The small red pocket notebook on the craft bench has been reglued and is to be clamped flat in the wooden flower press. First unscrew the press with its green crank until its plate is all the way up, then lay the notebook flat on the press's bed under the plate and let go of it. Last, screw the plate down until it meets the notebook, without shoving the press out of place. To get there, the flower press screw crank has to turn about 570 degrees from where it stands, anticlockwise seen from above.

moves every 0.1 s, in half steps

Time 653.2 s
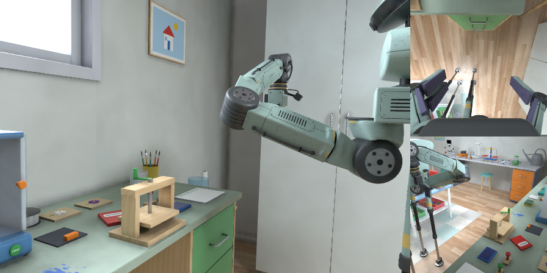C505 R566517532500600500545500589120e524497464

hold
R481502491e497494475
R453504477e497480437
R425504463e502468405
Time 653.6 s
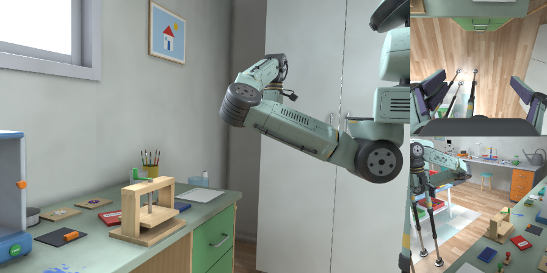C505 R559517529500600500545500589120e524495458

R412506455e507470396
R402508451e506488404
R402510451e508494416
R402510451e506504428
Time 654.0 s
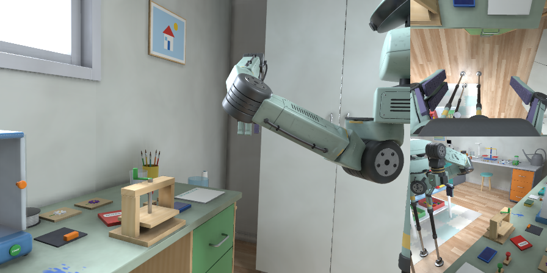C505 R538519518501600500545500589120e526492437

R406508452e504510442
R406508452500498502500e512498443
R404508452e513498451
R402508449e505510462
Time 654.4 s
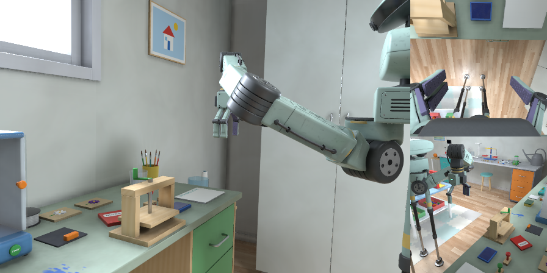C505 R518521507500600500544500590120e528493425

R400508449e511498465
R398508449e514490470
R398506449e507500481
R400506451e499508492
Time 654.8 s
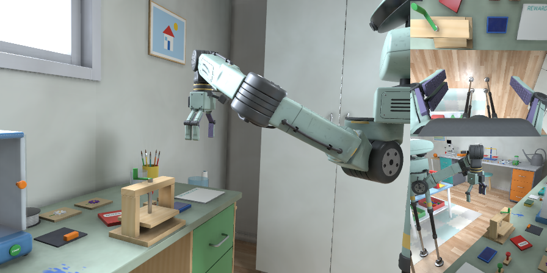C505 R496522496500600500544499590120e530493419

R400506451e496510497
R404506454500498502500e493510507
R401506455e490510517
R399508455e489508523
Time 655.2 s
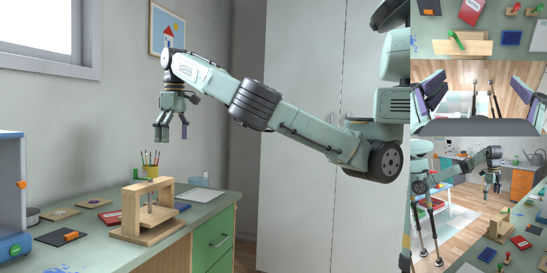C505 R474524485501600501544499590120e528496420

R404510454e488506527
R407514456e487506533
R407522456e484510540
R415530459e484514540
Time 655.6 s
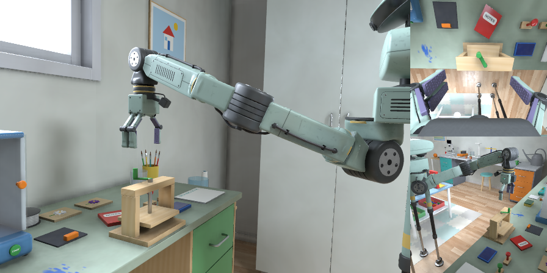C505 R454527474501600501543499590120e525498427

R432538468e485516534
R456532482
hold
hold
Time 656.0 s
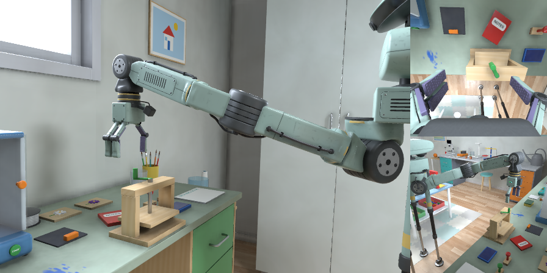C505 R447532470500600500544499590120e523500432

hold
R500500502
hold
R500500502
hold
R500500502
R500500502
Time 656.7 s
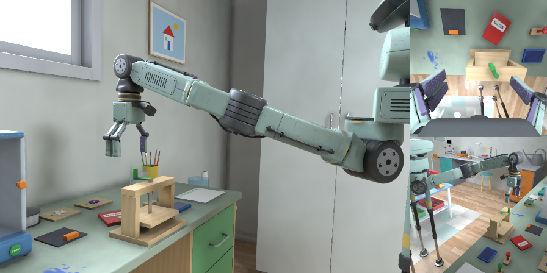C505 R447532471500600500543500590120e523500432

hold
hold
R488524498
R477550495
R477562495
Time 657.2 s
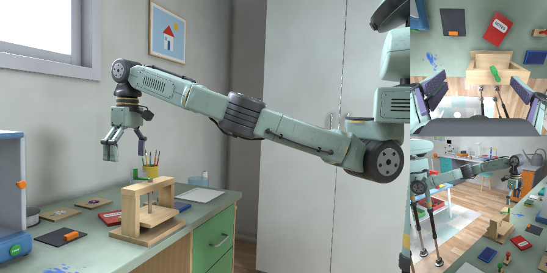C505 R444537470500600500543500590120e522503433

R484556496
R494548499500500500500
R498542500
R494526487
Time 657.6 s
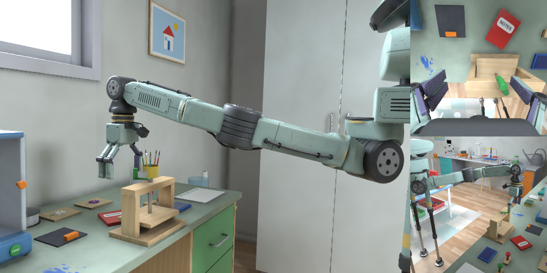C505 R442548470500600500543500590120e521509431

R490508470
R496500455e503494476
R506500444e508492457
R522498443
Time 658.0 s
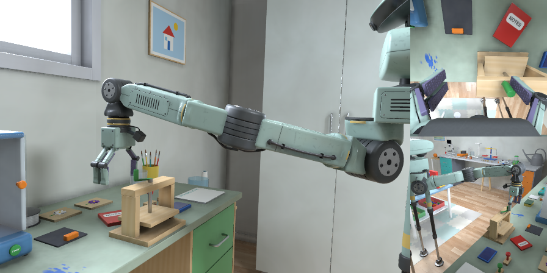C505 R442550461500600500543500590120e522509426

R540498447
R558498462
R568500479
R568500504e526500443
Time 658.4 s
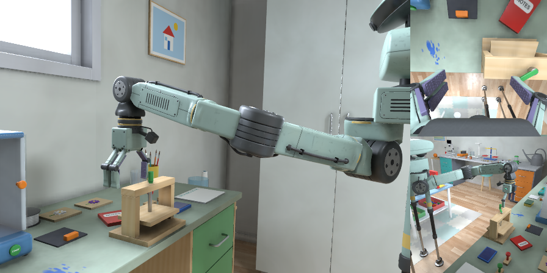C505 R453549453499600500543500590120e529510408

R565502524e520498462
R554502546e505496491
R540504560e496486512
R518502569e489474531
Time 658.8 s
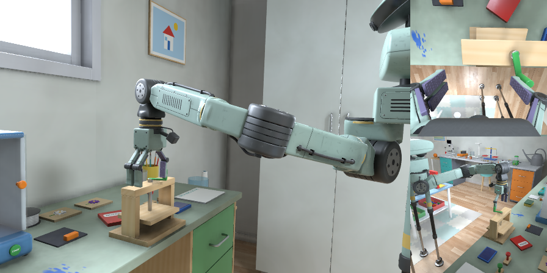C505 R465550462500600500543500590120e531509404

R498500568e481478548
R474498565
R456500554
R440498538
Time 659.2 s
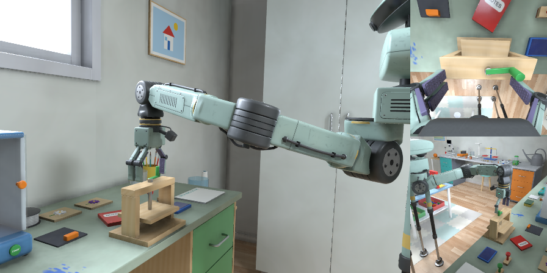C505 R460550475501600500543500590120e526506417

R433498517
R430500492
R436502470
R449504450e495498521
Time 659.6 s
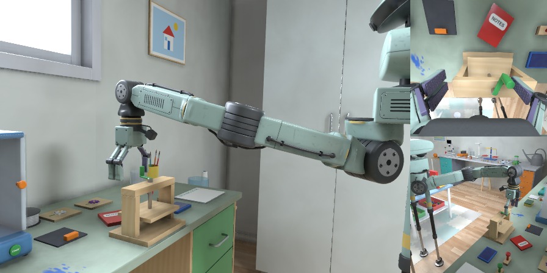C505 R446549475501600501544499590120e522508430

R463504436e500496498
R484502427
R504502428
R525500437
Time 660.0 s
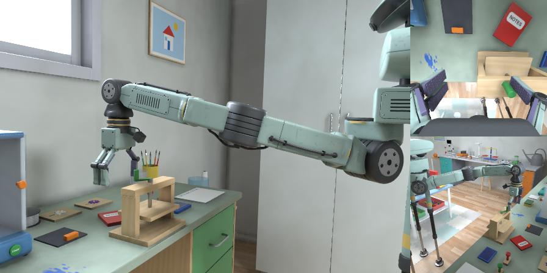C505 R442550460500600500543499590120e523507424

R544500450
R559500468e532494420
R569500486e532490430
R569498510
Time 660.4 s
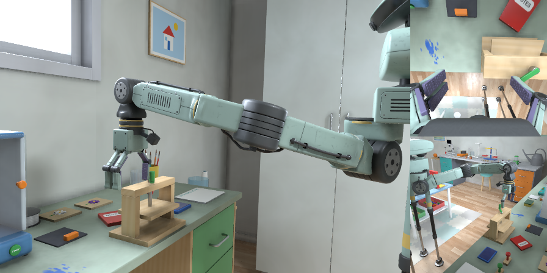C505 R454550453499600500543500590120e530506407

R562498529
R550498548
R532498555
R514500557e486494528
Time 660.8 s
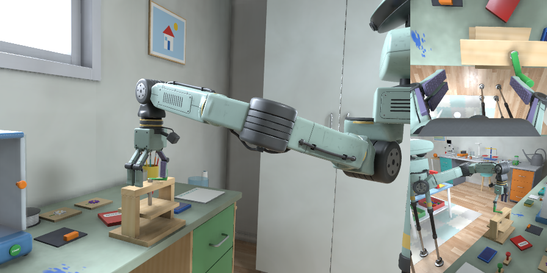C505 R465550462499600500543500590120e532506404

R501500549
R492498543
R487498533
R487500520
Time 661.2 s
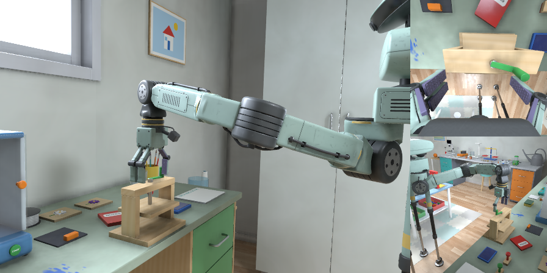C505 R463550471500600500543500590120e529506411

R490500513
hold
hold
hold
hold
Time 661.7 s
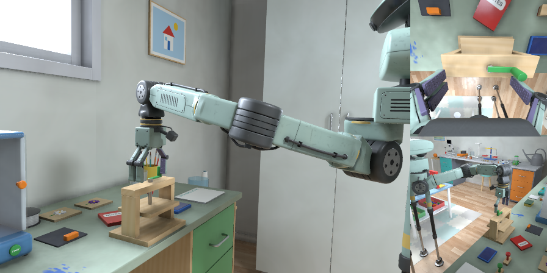C505 R462550472500600500543500590120e528506413

hold
R500500498
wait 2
R500500500
hold
R500494500
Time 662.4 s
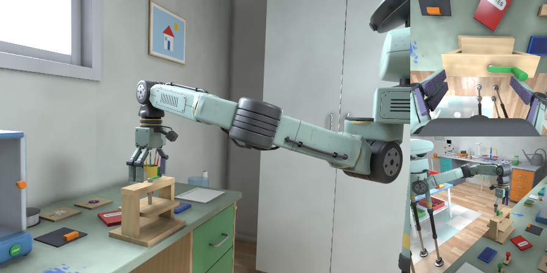C505 R462549472500600500543500590120e528506412

R500468500
R495442503500502500486e501468518
R475444517500510502500e494470542
R453462534502518502500e482484566
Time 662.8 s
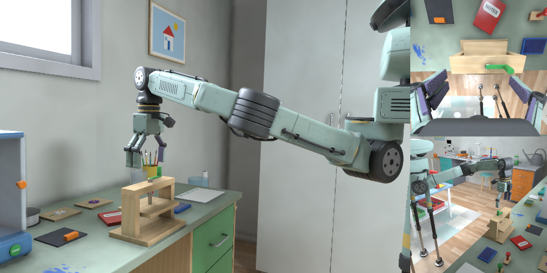C505 R459539474499600501548500588113e527501417

R434490549502528502500e475502589
R428508554503532507500e472510597
R429526556503534507500e477520600
R436544549503532507500e481524592
